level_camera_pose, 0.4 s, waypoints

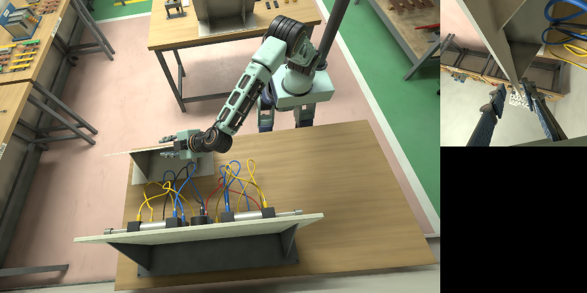R -289 694 359, -80 56 24, 8 48 -87, 36. Base. Camera 967, -10 89 45, 99 11 0
R428673340420556524508548413036 B500500500

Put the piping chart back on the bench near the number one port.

R417680343421555525507550414036
